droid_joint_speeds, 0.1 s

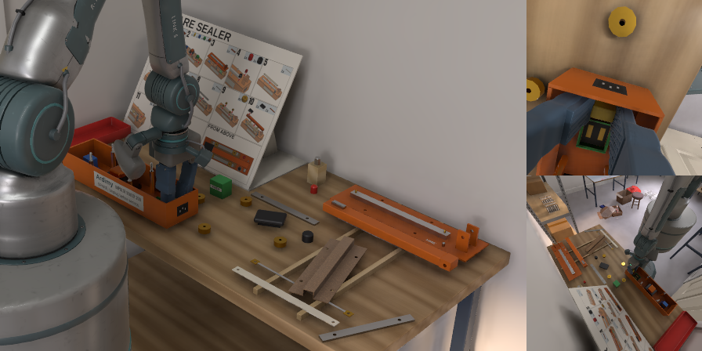R joints -25 44 125 17 10 -90, 412 190 33, 0 5 -100, -99 -15 -1, 20. Torso joints 255. Base. Camera -418 -1043 895, 58 67 -47, 77 -64 4

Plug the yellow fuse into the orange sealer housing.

[-0.01, -0.03, 0.02, -0.02, 0.01, 0.03, 1.00, 0.001, 0.000, 0.000, 0.00]
